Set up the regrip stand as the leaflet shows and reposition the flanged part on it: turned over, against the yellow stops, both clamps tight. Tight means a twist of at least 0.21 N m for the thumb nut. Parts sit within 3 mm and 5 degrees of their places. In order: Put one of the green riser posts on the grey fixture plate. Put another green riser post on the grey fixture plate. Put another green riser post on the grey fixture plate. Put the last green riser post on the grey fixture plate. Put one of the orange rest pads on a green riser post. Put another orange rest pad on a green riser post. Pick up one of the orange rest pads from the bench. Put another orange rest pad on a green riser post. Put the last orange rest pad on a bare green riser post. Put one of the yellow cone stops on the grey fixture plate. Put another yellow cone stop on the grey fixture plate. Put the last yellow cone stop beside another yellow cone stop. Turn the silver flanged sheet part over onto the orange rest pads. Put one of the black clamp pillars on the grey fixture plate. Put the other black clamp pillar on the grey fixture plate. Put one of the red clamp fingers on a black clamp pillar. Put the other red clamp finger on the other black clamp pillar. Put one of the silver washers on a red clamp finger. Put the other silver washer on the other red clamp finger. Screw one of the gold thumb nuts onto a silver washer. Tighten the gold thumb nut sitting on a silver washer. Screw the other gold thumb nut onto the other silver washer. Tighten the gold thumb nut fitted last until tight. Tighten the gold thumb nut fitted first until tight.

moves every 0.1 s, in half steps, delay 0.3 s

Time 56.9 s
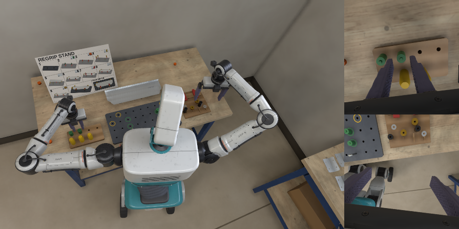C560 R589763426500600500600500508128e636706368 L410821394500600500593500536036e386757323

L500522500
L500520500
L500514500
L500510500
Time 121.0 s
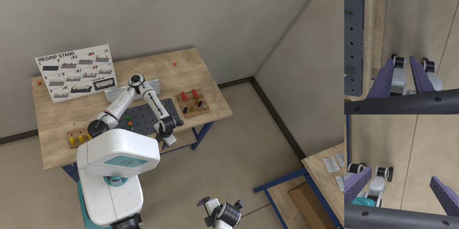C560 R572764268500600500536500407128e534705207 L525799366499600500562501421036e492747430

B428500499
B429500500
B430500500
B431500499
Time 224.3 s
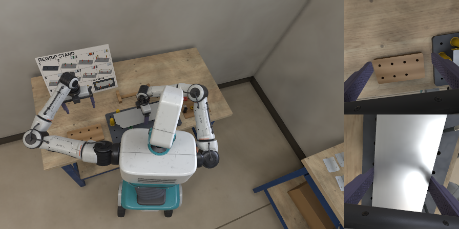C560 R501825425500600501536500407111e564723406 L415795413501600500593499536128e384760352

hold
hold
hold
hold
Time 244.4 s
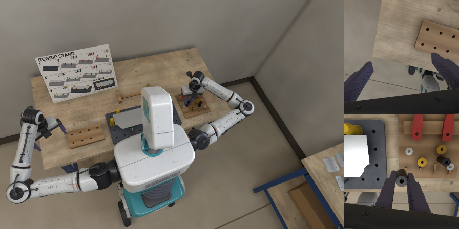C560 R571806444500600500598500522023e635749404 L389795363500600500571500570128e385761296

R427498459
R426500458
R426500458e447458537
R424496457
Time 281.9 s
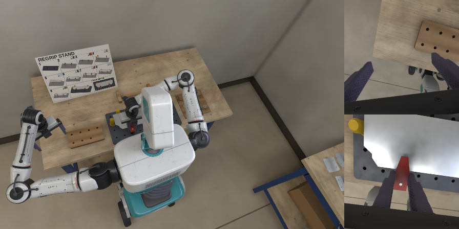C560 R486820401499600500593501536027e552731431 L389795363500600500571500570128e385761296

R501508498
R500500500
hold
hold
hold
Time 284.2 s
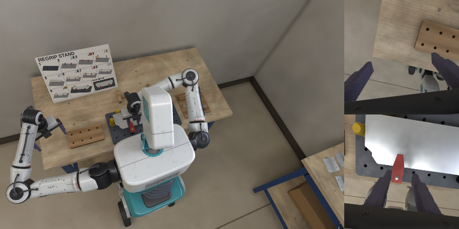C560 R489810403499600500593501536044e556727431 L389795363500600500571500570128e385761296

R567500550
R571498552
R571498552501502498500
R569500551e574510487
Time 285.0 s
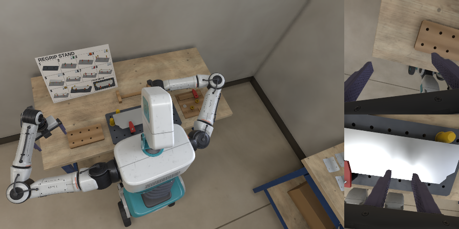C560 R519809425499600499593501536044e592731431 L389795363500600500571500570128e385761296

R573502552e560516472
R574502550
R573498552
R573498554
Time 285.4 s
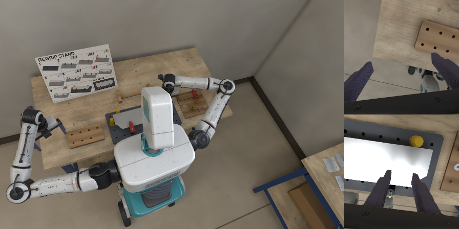C560 R534810437499600499593501536044e607736426 L389795363500600500571500570128e385761296

R570498555
R570498555
R568498555e526508479
R568500555
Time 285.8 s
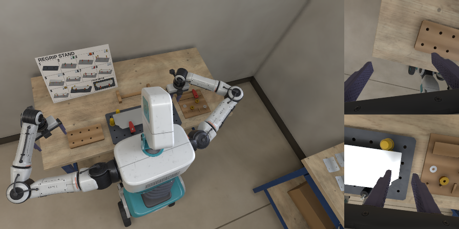C560 R551809448499600499593501536044e619741420 L389795363500600500571500570128e385761296

R566500554
R569500553
R571500553
R573502554
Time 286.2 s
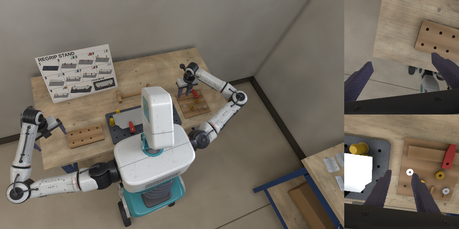C560 R566809460499600499593501536044e625744415 L389795363500600500571500570128e385761296

R571500553
R567502550
R555516542
R540534532e496500505
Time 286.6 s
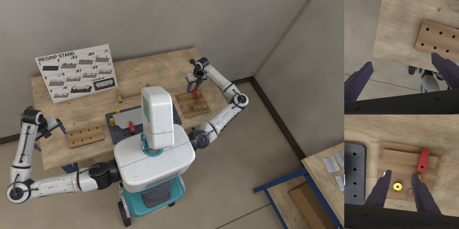C560 R582809471499600499593501536044e628746413 L389795363500600500571500570128e385761296

R521552520
R508560507
R502552501
R500536500
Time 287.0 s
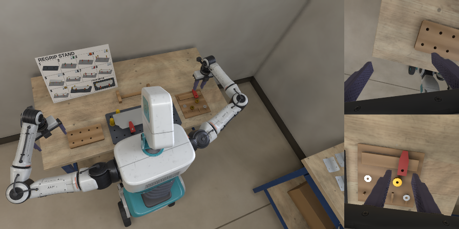C560 R592814480499600499593501536044e627747413 L389795363500600500571500570128e385760296

R500528500
R501526498
R499524497
R498518499
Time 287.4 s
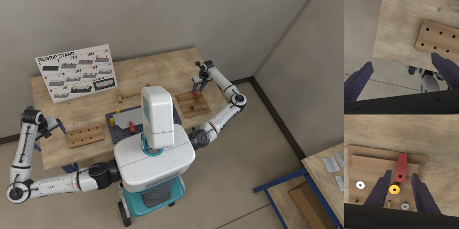C560 R593825480500600499593500536044e627749414 L389795363500600500571500570128e385760295

R500514500
R500508500
R500504500
hold
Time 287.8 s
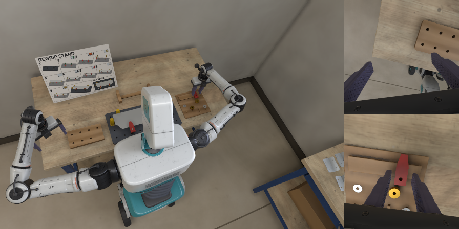C560 R593829480500600500594500535044e627750414 L389795363500600500571500570128e385760296

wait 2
R500502500
R500506500
R500508500
R499510502
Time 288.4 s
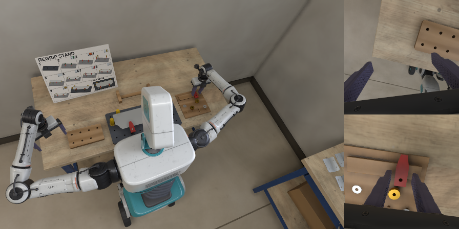C560 R593830480500600500594500535044e627751414 L389795363500600500571500570128e385760296

R499512502
R499512502
R500508500
hold
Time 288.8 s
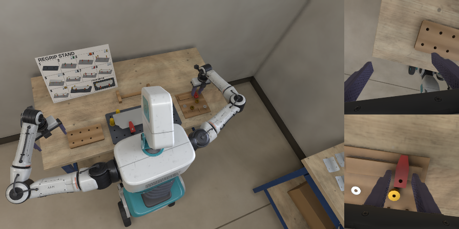C560 R593832480500600500594500535044e627751414 L389795363500600500571500570128e385760296

hold
hold
R499500502500502500460
R500500500500502500460
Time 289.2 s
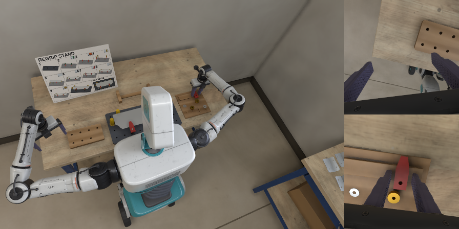C560 R593833480500600500594500535044e626751415 L389795363500600500571500570128e385760296

R498500499500500500460
R500500500
hold
R500500500500500500472
hold
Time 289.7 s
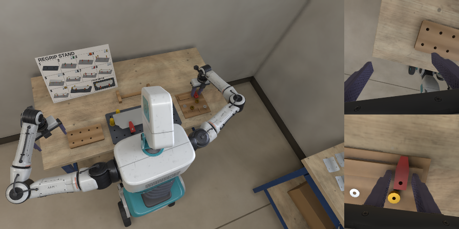C560 R592834480500600500594500535044e626751415 L389795363500600500571500570128e385760296

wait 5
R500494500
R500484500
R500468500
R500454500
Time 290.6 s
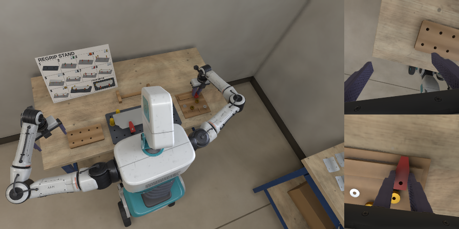C560 R592833480500600500594500535027e626751415 L389795363500600500571500570128e385760296

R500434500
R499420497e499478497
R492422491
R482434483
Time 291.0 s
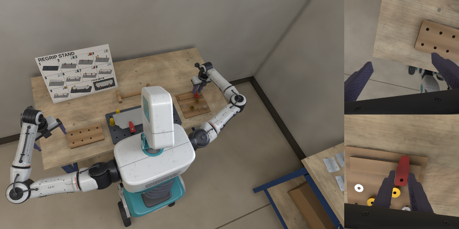C560 R592827480500600500594500535028e627750414 L389795363500600500571500570128e385760296

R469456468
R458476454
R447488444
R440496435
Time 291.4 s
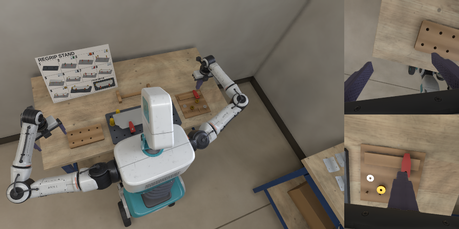C560 R590810477500600500594500535000e628746413 L389795363500600500571500570128e385762296

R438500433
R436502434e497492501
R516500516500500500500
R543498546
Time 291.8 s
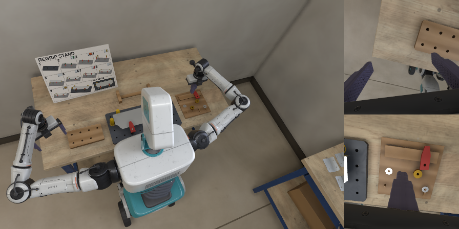C560 R579807466500600500594500535000e629747411 L389795363500600500571500570128e385762296

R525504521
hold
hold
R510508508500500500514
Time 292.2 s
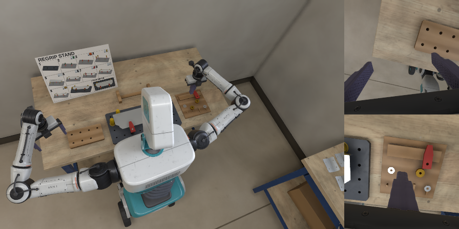C560 R578807465500600500594500535000e629746411 L389795363500600500571500570128e385761296

R520516515500500500517
R528522522
R535526527500498500528
R537528529
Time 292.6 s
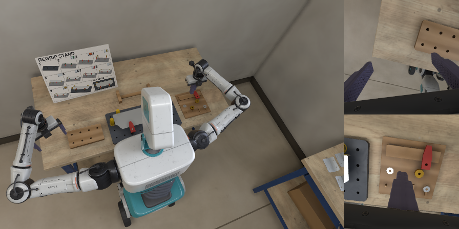C560 R579808466500600500594500535000e630746411 L389795363500600500571500570128e385761296

R536530531500500500510
R535530533500500500500
R533530532500498500506
R526536524
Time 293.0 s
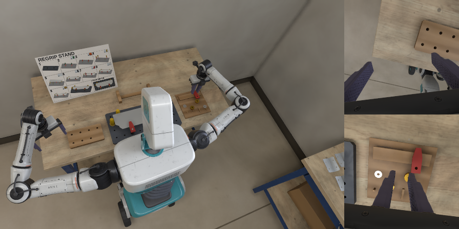C560 R587814472500600500593500536037e630748410 L389795363500600500571500570128e385761296

R518542517
R509542510
R504540501
R503534499
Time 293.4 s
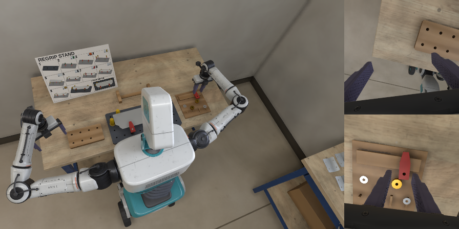C560 R593822477500600499593501536044e629750412 L389795363500600500571500570128e385761296

R501524498
R500512500
hold
hold
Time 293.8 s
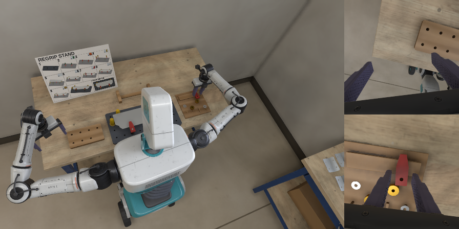C560 R594830478500600499593500536044e629751413 L389795363500600500571500570128e385761296

hold
R500502500
R499504502
R499508502
R499508502
R500508500
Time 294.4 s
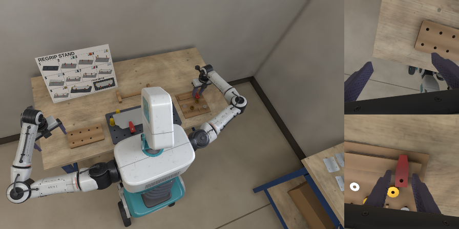C560 R594831478500600500593500536044e629752413 L389795363500600500571500570128e385761296

R500508500
R500508500
R499506502
R499506502
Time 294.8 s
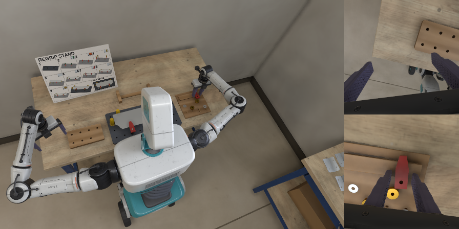C560 R594833478500600500593500536044e628752413 L389795363500600500571500570128e385761296

R500508500
R500500500
hold
hold
hold
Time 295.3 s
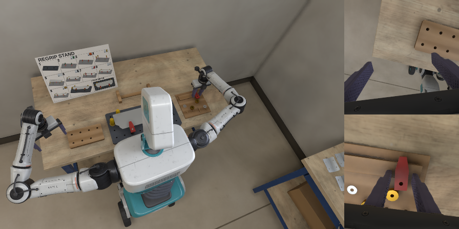C560 R594834479500600500593500536044e628752413 L389795363500600500571500570128e385761296

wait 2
R500500500500500500460
R500500500500500500460
R500500500500500500460
R502500501500500500460
hold
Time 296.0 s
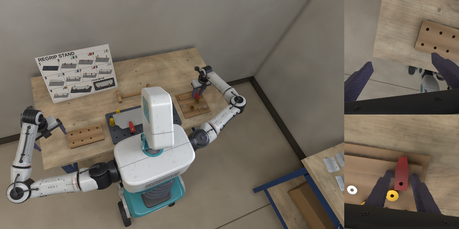C560 R594834479500600500593500536044e628752413 L389795363500600500571500570128e385761296

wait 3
R500498500
R500494500
R500488500
R500484500
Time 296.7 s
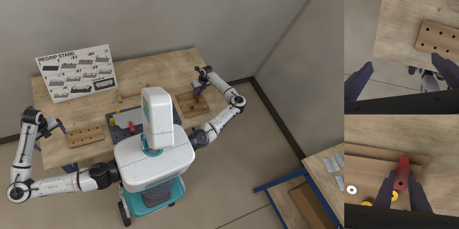C560 R594834479500600500593500536027e628752413 L389795363500600500571500570128e385761296

R500482500
R499482502
R500488500
R500494500
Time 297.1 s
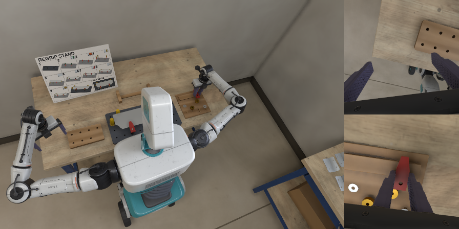C560 R594831479500600500593500536027e628752413 L389795363500600500571500570128e385761296

hold
hold
R498492499
R498484499
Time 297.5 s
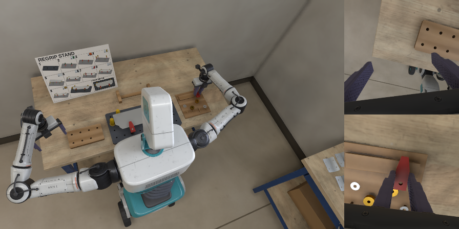C560 R594829479500600500593500536027e628752413 L389795363500600500571500570128e385761296

R498470499
R498456499
R499438497
R497426495
R486434487
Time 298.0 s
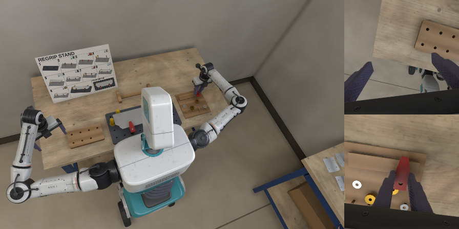C560 R594826479500600500593500536027e629751412 L389795363500600500571500570128e385761296

R473450474
R458472461
R448490449
R442498440
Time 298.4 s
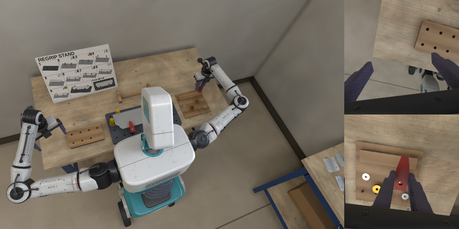C560 R593812477500600500593500536027e629749412 L389795363500600500571500570128e385761296

R441500438e504494493
R439502437
R439502437
R438500439
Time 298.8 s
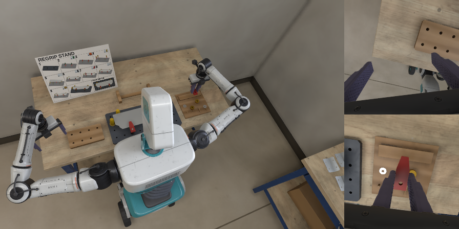C560 R582808467500600500593500536027e630749410 L389795363500600500571500570128e385761296

R438500439
R438500439
R438498439
R438498441
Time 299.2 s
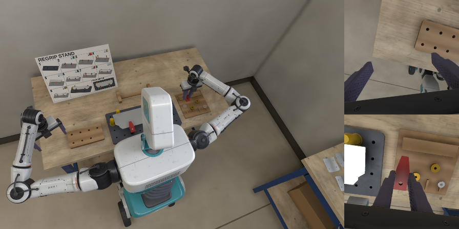C560 R570809455500600500593500536027e630747410 L389795363500600500571500570128e385762296

R438498441e471476524
R438498441499502502500
R440498442
R438500439
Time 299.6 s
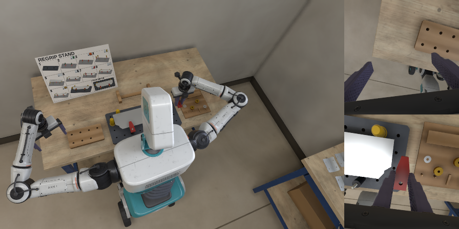C560 R557808442500600500593500536027e625745415 L389795363500600500571500570128e385762296

R440500440e447472531
R448506447
R461512459
R478522478
